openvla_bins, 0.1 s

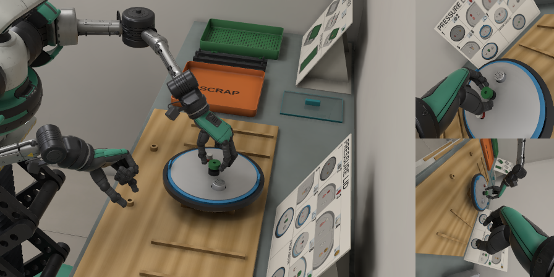R -173 120 1502, 55 80 24, 37 -49 79, 24, tips 15 20 124, 15 74 126, 6 43 74, -10 40 66, -21 40 59. L 16 62 1793, -6 84 55, -92 -26 29, 35, tips 15 -21 125, 24 -72 125, 6 -72 125, -10 -41 64, -22 -40 57. Base. Camera 1149, 6 -84 -55

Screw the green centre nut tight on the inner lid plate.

128 128 128 128 128 128 64 128 128 128 128 128 128 128 128 128 128 128 128 128 128 128 128 128 128 132 92 104 94 128 128 128 128 128 128 128 128 128 128 128 129 128 128 128 128 128 128
